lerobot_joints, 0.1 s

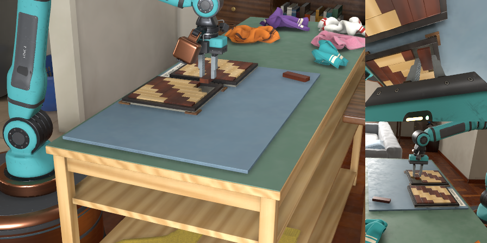R joints 3 6 101 0 73 103, 706 -31 68, 0 0 -100, 96 -27 0, 29. Camera 938 -1744 612, -17 91 -38, 98 18 -1
{"j1.pos": 2.7, "j2.pos": 5.7, "j3.pos": 100.9, "j4.pos": -0.1, "j5.pos": 73.1, "j6.pos": 103.0, "grip.pos": 26}

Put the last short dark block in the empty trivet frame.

{"j1.pos": 2.4, "j2.pos": 4.2, "j3.pos": 103.7, "j4.pos": 0.0, "j5.pos": 72.2, "j6.pos": 101.8, "grip.pos": 0}
